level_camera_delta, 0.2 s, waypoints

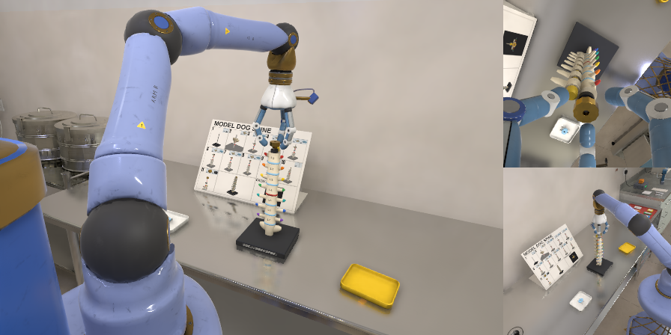R 74 217 790, 0 100 0, -43 0 -90, 44, tips 0 -30 147, 26 15 147, -26 15 146. Base. Camera 525, 1 35 94, 100 -4 0

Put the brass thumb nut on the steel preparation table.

R500500500500499500496t500504500i498498500m502499500
